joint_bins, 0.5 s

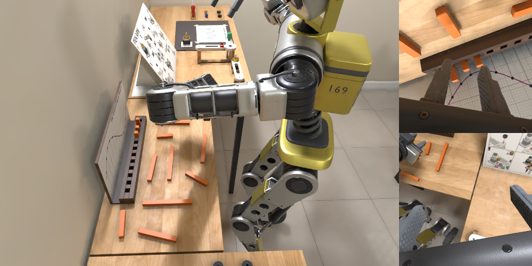R joints 41 64 11 129 -76 110 -173, 335 -279 377, 41 40 -82, 71 -70 1, 110. L joints 82 15 -114 111 -145 96 92, 444 72 88, 66 27 -70, 8 91 42, 34. Torso joints 440. Base. Camera 101 781 769, 21 -69 -69, -96 -29 0

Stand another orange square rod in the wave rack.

129 128 127 128 128 128 128 255 121 126 129 125 124 129 199 79 128 128 128 128
